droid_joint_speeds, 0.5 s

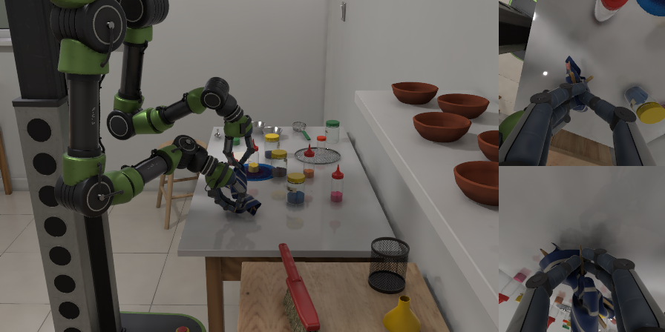R joints -61 -17 111 -53 -64 -92, 357 59 39, 34 25 -91, -93 21 -29, 1, tips 0 -10 146, 12 8 147, -12 8 147. L joints -18 -20 138 -22 -85 -137, 362 157 133, 1 -11 -99, 89 45 -4, 0, tips 0 4 142, 12 -3 144, -12 -6 145. Torso joints 618. Base. Camera 507 -1347 728, -7 93 -37, 100 7 -1

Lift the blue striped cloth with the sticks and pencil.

[0.01, -0.02, 0.02, 0.00, 0.01, 0.00, 1.00, 0.000, 0.000, 0.000, 0.000, 0.000, 0.000, 0.000, 0.000, 0.000, 0.00, 0.00, 0.00, 0.00, 0.00, 0.00, 1.00, 0.000, 0.000, 0.000, 0.000, 0.000, 0.000, 0.000, 0.000, 0.000, 0.000, 0.000, 0.000, 0.000]
